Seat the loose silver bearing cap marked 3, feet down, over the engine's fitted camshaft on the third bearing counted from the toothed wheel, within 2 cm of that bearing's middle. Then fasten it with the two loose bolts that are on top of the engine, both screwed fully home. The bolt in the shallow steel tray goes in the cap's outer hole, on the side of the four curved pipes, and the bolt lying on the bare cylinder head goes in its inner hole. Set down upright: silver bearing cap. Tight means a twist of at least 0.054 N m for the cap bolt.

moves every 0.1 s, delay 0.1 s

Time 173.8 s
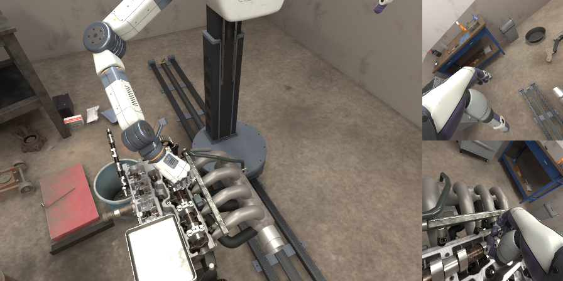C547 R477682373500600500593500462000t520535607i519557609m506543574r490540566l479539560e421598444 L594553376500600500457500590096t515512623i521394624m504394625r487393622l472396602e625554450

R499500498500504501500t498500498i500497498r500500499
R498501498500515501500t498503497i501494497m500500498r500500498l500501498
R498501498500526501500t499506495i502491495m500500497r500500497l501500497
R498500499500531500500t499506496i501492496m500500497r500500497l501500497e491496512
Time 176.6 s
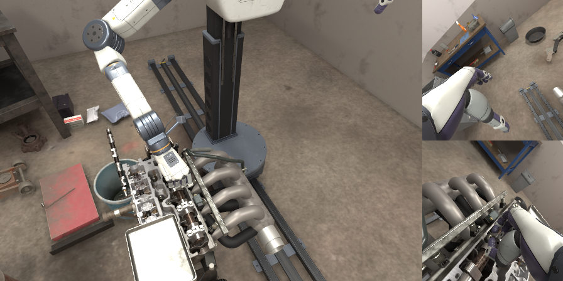C547 R476683372499600500575501434003t518534606i518560608m506544569r490540562l478541555e418597448 L594553376500600500457500590096t515512623i521394624m504394625r487393622l472396602e625554450

R501499499500468499500m500500502r500500502l501498503
R502499499500475499500m500500502r500500502
R501499498500488499500l501499502
Rt498500500l500500502
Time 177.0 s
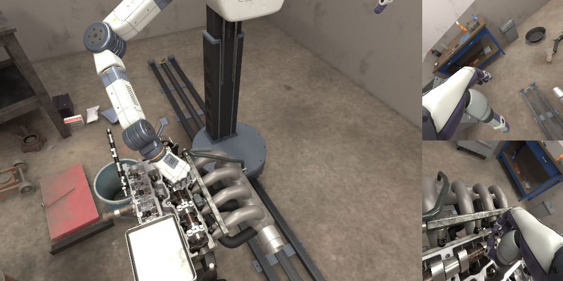C547 R477682373500600500593500462004t519533607i518561608m506543572r490540565l479539558e421599445 L594553376500600500457500590096t515512623i521394624m504394625r487393622l472396602e625554450

Rm500500501
Rt497501500i500499500m500500502r500500501
Rt498505500i501495500
Ri500495500
Ri500495500
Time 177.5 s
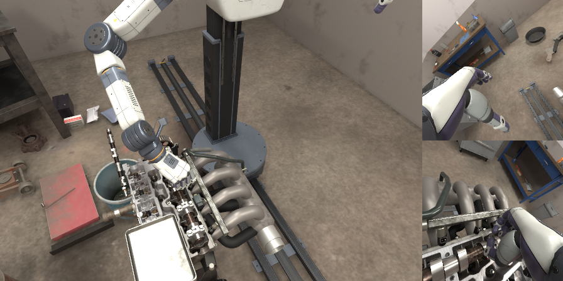C547 R477682373500600500593500462002t519534607i519558608m506543574r490540566l478539559e421599445 L594553376500600500457500590096t515512623i521394624m504394625r487393622l472396602e625554450

R500500498500501500500i500500499
R499501498500510500500t498499498i500498498
R498501498500523500500t499503497i501495497m500500498r500500498l501501499
R499500499500532500500t499505496i501493497m500500497r500500497l501501497e492499514
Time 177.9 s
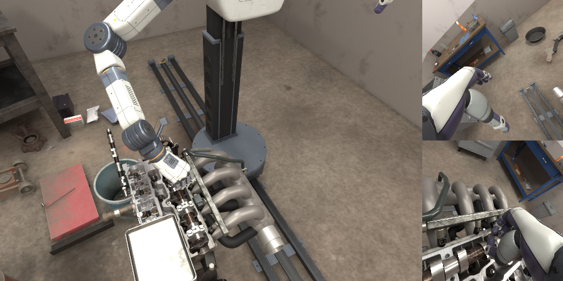C547 R477683373500600500588500453000t519535606i518557607m506543574r490540566l478539559e420597446 L594553376500600500457500590096t515512623i521394624m504394625r487393622l472396602e625554450

R500500500500534500500t499503498i501495498m500500497e498516526
R500501501500535500500t500504498m500500497r500500497l500500498e507530534
R500500501500535500500t501506497i501495498m500500497r500500497l500500498
R500501501500539500500i501494497m500500497l500500498
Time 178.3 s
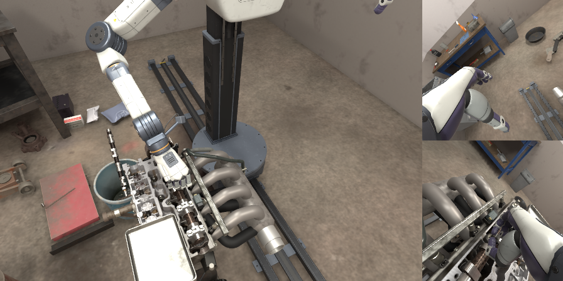C547 R476682372500600501557500418000t518535606i519556607m507544570r490540562l479540556e422607458 L594553376500600500457500590096t515512623i521394624m504394625r487393622l472396602e625554450

R500501501499546500500t501507497i501493497m500500497r500500497l500501498
R499501501499553501500
R499501501500555501500t502508497m500500497r500501497l500501498
R500501502501545501500
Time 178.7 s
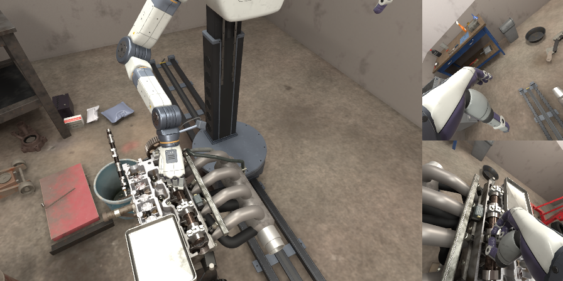C547 R476682373501600500493500400000t518535606i519556608m507544567r491540559l478541554e445629473 L594553376500600500457500590096t515512623i521394624m504394625r487393622l472396602e625554450

R501501501500525501500m500500497l500501498
R501501500500508501500m500501498r499501499l500501498
hold
hold
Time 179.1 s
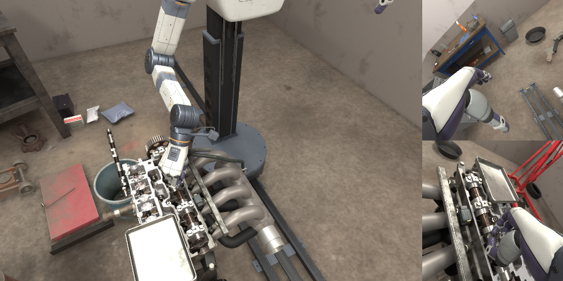C547 R476682373500600500462500407000t518536606i519556608m507544564r490541557l478542551e454633474 L594553376500600500457500590096t515512623i521394624m504394625r487393622l472396602e625554450

Rt501504498i501496498
R501501500500496500500t500501500i500499500l500500501
R501501499500477500500t500498500i500502500r501500500
R501501499500458500500t500496500i499504500
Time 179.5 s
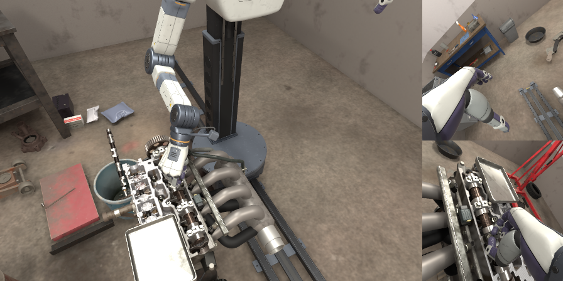C547 R476682373500600500467500406000t518536606i519556608m507545564r490542557l478542551e450631474 L594553376500600500457500590096t515512623i521394624m504394625r487393622l472396602e625554450

R499501499500449500500
R500500499500448499500t500499500i500502500
R501499498500453499500t500501500i500502500m500499503r499499502l501499502
R500499498500460499500m500499507l500499502
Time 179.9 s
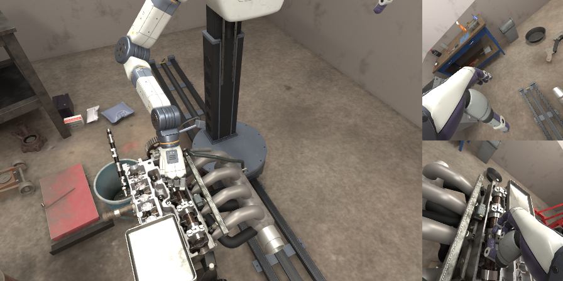C547 R476683373499600500537500407004t518533606i518560608m507545564r491542557l478542552e425611461 L594553376500600500457500590096t515512623i521394624m504394625r487393622l472396602e625554450

R500499499501464499500m500499507r500499506l501498505
R498499499500466500500m500500506e491469467
R498499498500467500500r500499503
R501499499500467499500m500500503r500500502l500499502
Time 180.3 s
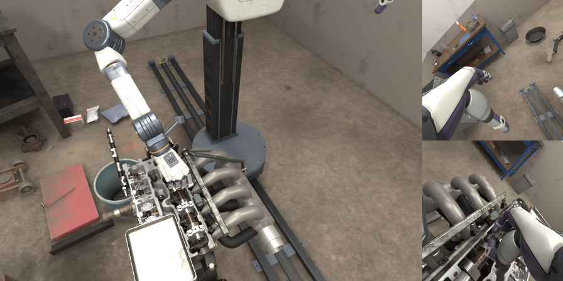C547 R476683373499600500577501437004t518534606i518561608m507543572r491540563l479540557e419598448 L594553376500600500457500590096t515512623i521394624m504394625r487393622l472396602e625554450

R501498498500474499500r500500502l500500502
R501499498500486499500r500500502
Rt498500500l500500501
R500499498t497500500
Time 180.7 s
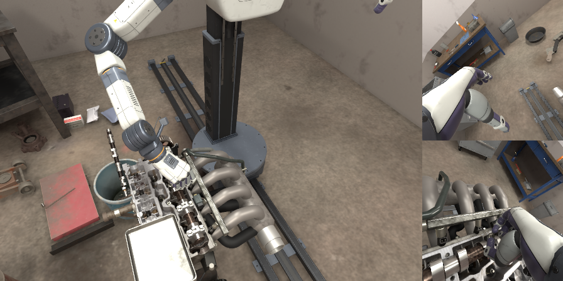C547 R477683373500600500593500462004t520533606i518561608m507543574r490540565l479540559e422600445 L594553376500600500457500590096t515512623i521394624m504394625r487393622l472396602e625554450

Rt496500500
Rt497505500i500495500r500500501
Rt498505500
R500500498500501500500i500494500
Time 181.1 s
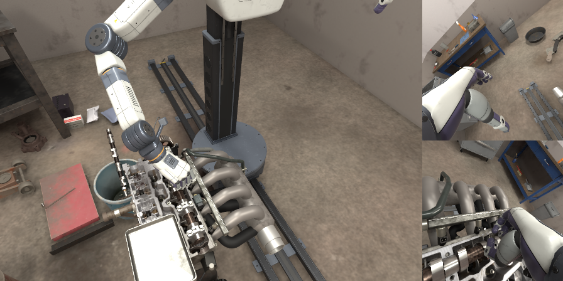C547 R477682373500600500593500463001t519535607i518558609m507543574r490540566l478539559e422600445 L594553376500600500457500590096t515512623i521394624m504394625r487393622l472396602e625554450

Ri500500499
R499500498500509500500t498498499i500498499
R499501498500522500500t498501498i501496498r500500499
R499500498500532500500t499503497i501493497m500500497r500500497l501500498e492501517
